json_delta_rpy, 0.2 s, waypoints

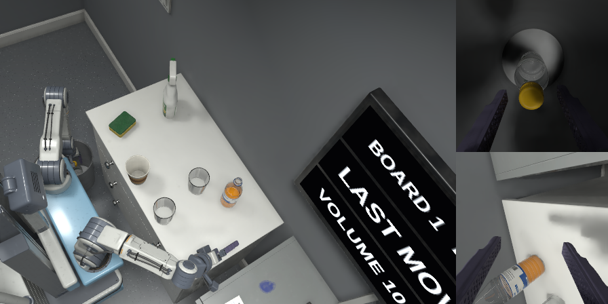R 660 -464 928, 78 8 -62, -62 24 -74, 80. L 401 410 215, 0 0 -100, -99 13 0, 64. Camera 269 -610 2326, 38 28 -88, 82 -54 18

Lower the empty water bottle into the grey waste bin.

{"right": {"position": {"x": -0.1, "y": -0.3, "z": -0.1}}, "left": {"position": {"x": 0.2, "y": 0.8, "z": 79.1}, "grip": 0.84}}
